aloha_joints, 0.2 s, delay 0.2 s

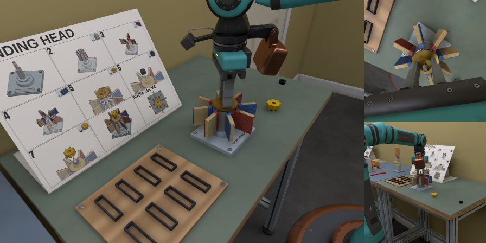R joints -45 -10 110 0 80 156, 403 346 110, 0 0 -100, 94 -35 0, 25. Camera -6 640 408, 74 -33 -59, -43 -90 -4
[-0.790, -0.181, 1.923, 0.002, 1.401, 2.721, 0.23]

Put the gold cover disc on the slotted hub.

[-0.792, -0.180, 1.930, 0.000, 1.394, 2.723, 0.38]
